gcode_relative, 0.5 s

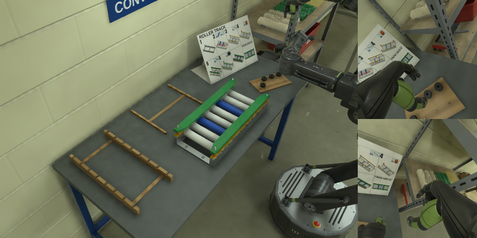R 563 -261 352, 0 0 -100, 77 -64 0, 34, tips 15 13 124, 15 81 126, 6 44 74, -10 40 66, -21 39 60. L 511 -181 144, 0 0 -100, -87 50 0, 53, tips 15 -13 124, 23 -81 126, 7 -80 125, -10 -40 66, -21 -39 60. Base. Camera 1 1396 1156, 45 -56 -70, -77 -63 0

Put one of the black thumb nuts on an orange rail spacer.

T1 G91 G1 X-0.2 Y0.2 Z0.1 A0.0 B0.0 C0.0 S34.2
T2 G91 G1 X0.0 Y0.5 Z0.2 A0.0 B0.0 C0.0 S52.5
M100 (base) 0.0 -26.6 0.1
